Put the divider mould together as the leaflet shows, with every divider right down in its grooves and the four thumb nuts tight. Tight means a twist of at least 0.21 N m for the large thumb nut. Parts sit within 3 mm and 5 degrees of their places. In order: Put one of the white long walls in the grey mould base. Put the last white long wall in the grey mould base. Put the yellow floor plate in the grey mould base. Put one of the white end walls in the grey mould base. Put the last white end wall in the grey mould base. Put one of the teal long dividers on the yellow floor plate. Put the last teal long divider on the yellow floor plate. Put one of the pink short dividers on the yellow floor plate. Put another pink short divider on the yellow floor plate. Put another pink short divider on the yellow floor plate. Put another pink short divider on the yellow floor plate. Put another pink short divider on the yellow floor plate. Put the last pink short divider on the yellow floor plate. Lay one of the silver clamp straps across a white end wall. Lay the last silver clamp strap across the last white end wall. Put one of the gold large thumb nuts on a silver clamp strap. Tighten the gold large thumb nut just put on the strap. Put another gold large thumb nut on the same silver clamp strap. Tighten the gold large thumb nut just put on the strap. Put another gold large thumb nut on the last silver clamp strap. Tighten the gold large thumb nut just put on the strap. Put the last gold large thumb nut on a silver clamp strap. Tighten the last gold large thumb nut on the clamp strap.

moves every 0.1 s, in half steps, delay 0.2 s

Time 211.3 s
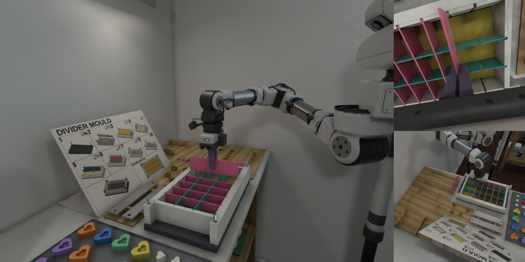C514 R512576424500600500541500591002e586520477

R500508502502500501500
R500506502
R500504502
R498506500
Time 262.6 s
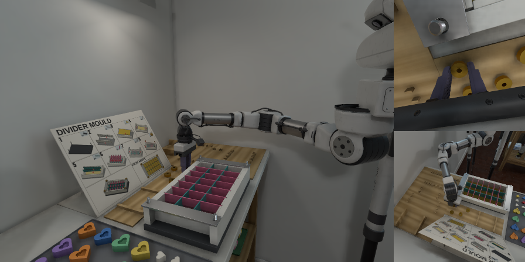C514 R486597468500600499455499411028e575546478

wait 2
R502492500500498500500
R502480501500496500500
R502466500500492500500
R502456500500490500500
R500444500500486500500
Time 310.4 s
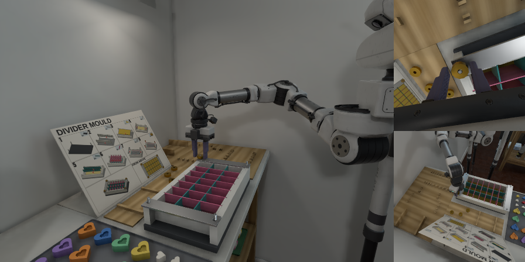C514 R502578459500600500593500464038e590518478

R500500498500392500500
R502500500500392500500
R502498500500392500500e498528507
R500500498500392500500
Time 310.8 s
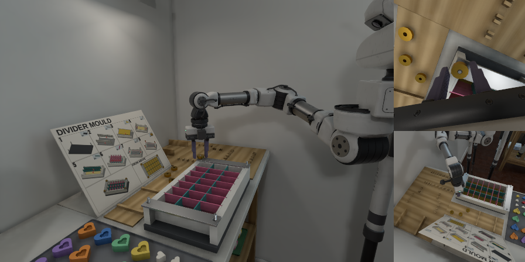C514 R502578460500600500592500539038e590523479

R500502498500392502500
R500500500500392502500
R500500502500392500500
R500500500502392500500
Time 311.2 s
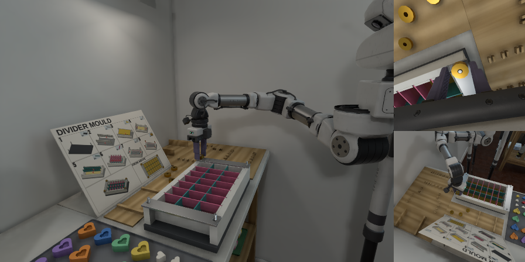C514 R502578459499600500539500592038e590528481

R500502498500392500500
R500502500500392500500
R500500502500392500500
R500498500500392500500
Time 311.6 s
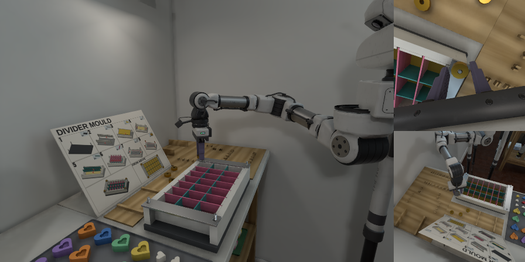C514 R502579459499600500464500593038e589531481

R500500500500392500500
R500500500500392500500
R500498500500392500500
R500498500500390500500
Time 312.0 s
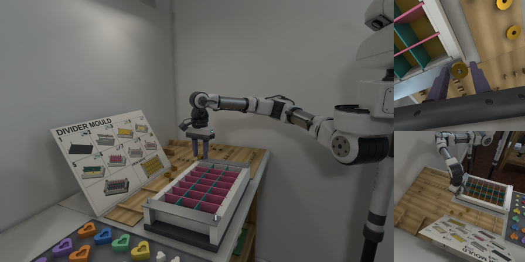C514 R502578459499600499409500542038e588534481

R500500502500390500500e502492500
R500502502500392500500
R500500500500392500500
R500502498500392500500
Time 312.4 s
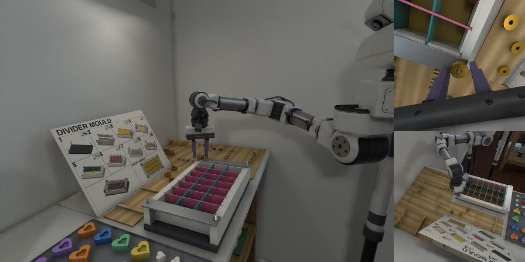C514 R502578459500600499406500466038e588534481

R500502500500392500500
R500500500500394502500
R500498500500398502500
R500500500500416500500
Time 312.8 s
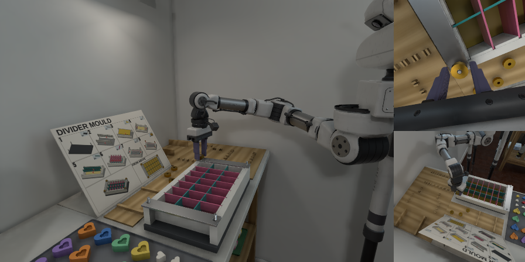C514 R502578459500600499456499410038e588536482

R500500500500438500500
R500500500500466500500
hold
R500500500502498500500
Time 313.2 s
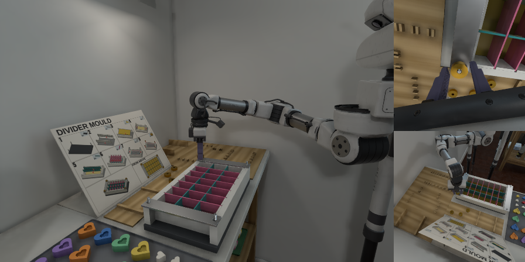C514 R502578459500600499501499400038e588538482

R500500500502500500494
hold
hold
hold
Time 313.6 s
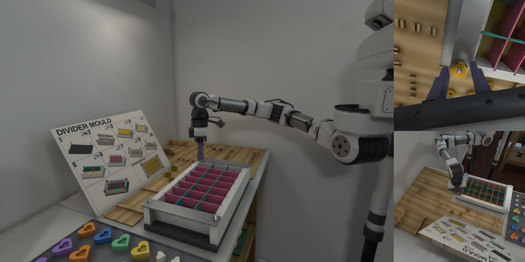C514 R502578459500600500502500400038e588537482

R500500500500500500494
hold
R500500500500504500494
R500500500500522500500
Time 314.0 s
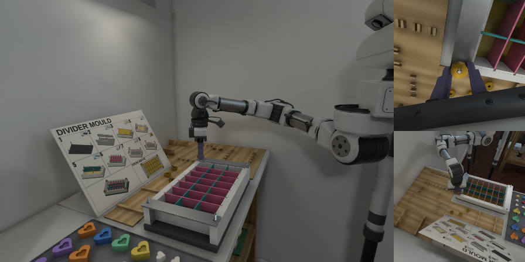C514 R502578459500600500502500400029e588537482

R500500500500544500500
R500500500498572500500
R500500500498594500500
R500500500500604500500
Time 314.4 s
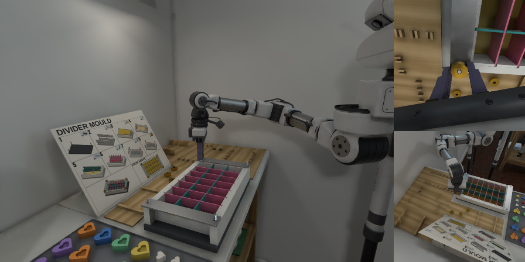C514 R502578459500600500473500404029e588537482

R500500500500606500500
R500500500500608500500
R500500502498610500500
R500500502498610500500
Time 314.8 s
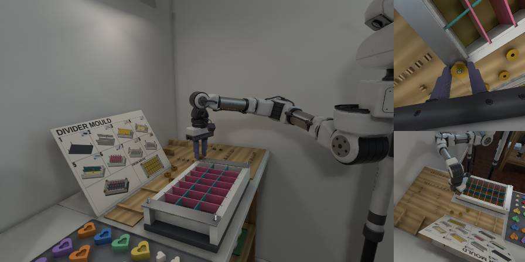C514 R502578459500600500415500447029e588534481

R500500500500610500500
R500500500500610500500
R500500500500610500500
R500500500500608500500
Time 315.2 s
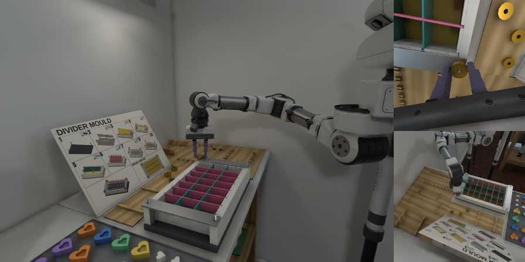C514 R502578459499600500403499522030e589530481

R498500500500608500500
R498500500500610500500
R498500500500610502500
R499500502500610502500
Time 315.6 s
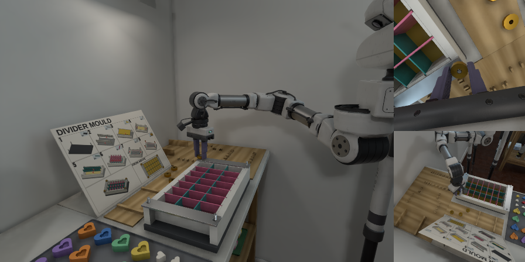C514 R502578459500600500445500584030e589526480

R500500502500608500500
R500500502500610500500
R500500502500610500500
R500500500500610500500
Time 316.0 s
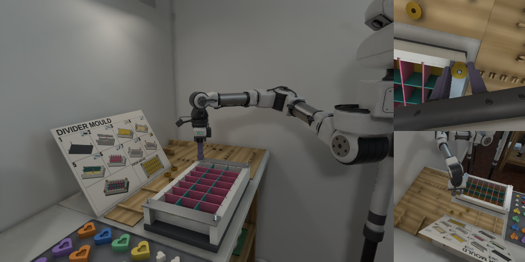C514 R502579459500600500519500598030e590522479

R500500500500608500500
R500500500500608500500e502480493
R500500502500610500500e500504502
R500500500500610500500e500508502
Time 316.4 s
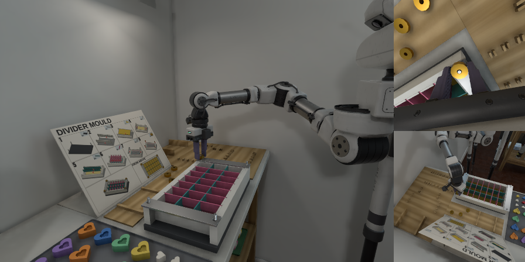C514 R502579460500600500582500557030e590517478

R500500500500610500500
R500500500500608500500e500502500
R500500500500610500500e501506504
R500500500500608500500
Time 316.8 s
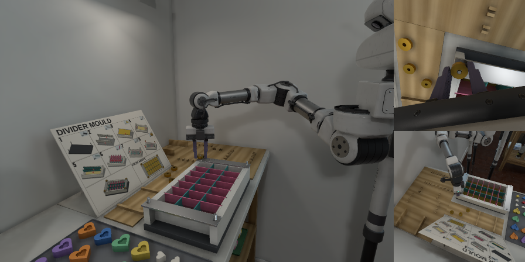C514 R502579459500600500597500474029e590517478

R500500500500604500494
R500500500500586500500
R500500500500564500509
R500500500500536500500
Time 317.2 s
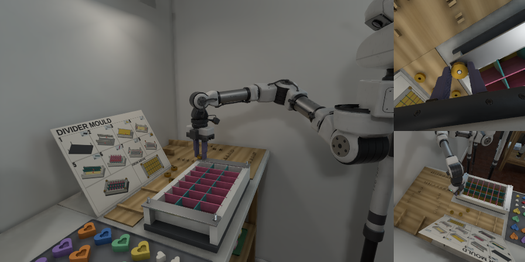C514 R502579459501600500564500424030e590514477

hold
hold
hold
hold
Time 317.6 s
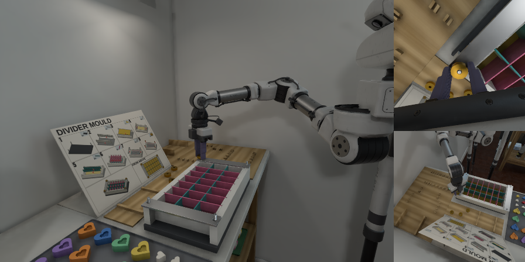C514 R502579459501600500552500414038e590513476

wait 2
R500500500500488500500
R500500500500474500500
R500500500500458500500
R500502500500448500500
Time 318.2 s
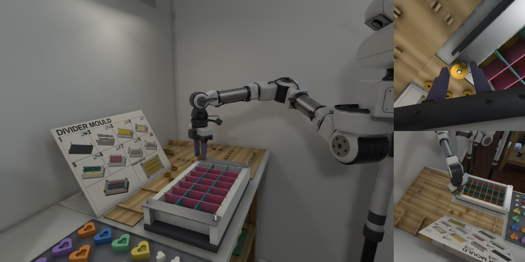C514 R502579459501600500562500421038e590514476

R500502500500452500500
R500500500500464500500
R500500500500480500500
R500500500
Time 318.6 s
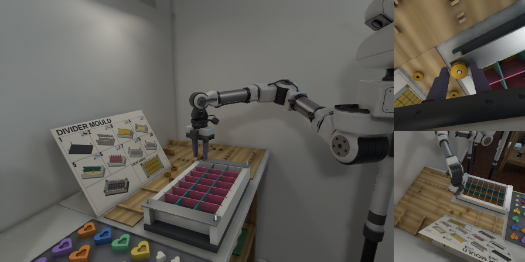C514 R502579459501600500581500442038e590516477

hold
R500500500500500500494
hold
hold
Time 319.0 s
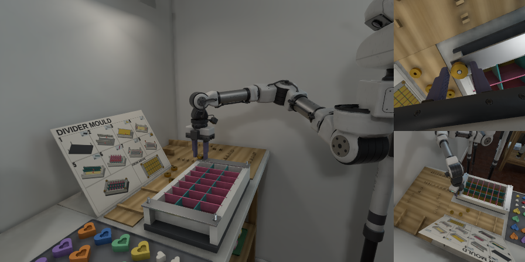C514 R502579459501600500583500444038e590516477

R500500500500500500494
hold
R500500500500502500494
hold
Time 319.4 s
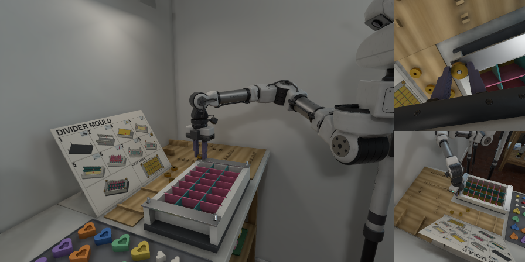C514 R502579459501600500583500445028e590516477

hold
hold
R500500500500506500500
R500500500500512500500
R500500500500516500500
